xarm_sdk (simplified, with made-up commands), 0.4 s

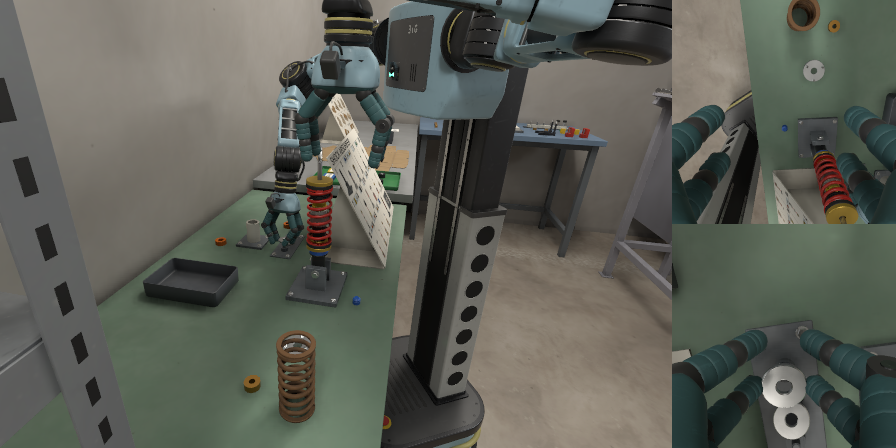R 392 -106 47, 13 17 -98, 79 -61 0, 20, tips 19 -18 131, 19 18 131, -19 22 132, -19 -22 132. L 378 340 393, 0 0 -100, 84 -55 0, 77, tips 19 47 131, 19 -47 131, -19 -47 131, -19 47 131. Base. Camera 550 828 511, -29 -87 -40, -95 31 3
right.set_servo_cartesian([392.1, -106.4, 47.3, -180.0, -12.0, 52.3])
right.set_gripper_position(155)
right.move_thumb(18.7, -18.3, 130.9)
right.move_index(18.6, 18.3, 131.0)
right.move_middle(-18.6, 22.4, 132.3)
right.move_ring(-18.6, -22.4, 132.4)
left.set_servo_cartesian([378.2, 340.3, 393.1, 179.9, 0.3, 56.8])
left.set_gripper_position(589)
left.move_thumb(18.6, 47.0, 131.2)
left.move_index(18.6, -46.6, 131.0)
left.move_middle(-18.6, -46.9, 130.9)
left.move_ring(-18.6, 46.7, 131.4)
base.move(0.0, 0.0, 0.0)

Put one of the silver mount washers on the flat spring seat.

right.set_servo_cartesian([394.4, -104.9, 52.0, -179.9, -12.0, 52.3])
right.set_gripper_position(158)
right.move_thumb(18.7, -18.1, 131.7)
right.move_index(18.6, 18.7, 131.4)
right.move_middle(-18.6, 7.1, 127.1)
right.move_ring(-18.6, -7.2, 127.3)
left.set_servo_cartesian([378.3, 340.5, 393.1, 179.9, 0.2, 56.8])
left.set_gripper_position(588)
left.move_thumb(18.6, 46.7, 131.1)
left.move_index(18.6, -46.9, 131.0)
left.move_middle(-18.6, -47.2, 130.9)
left.move_ring(-18.6, 47.0, 131.4)
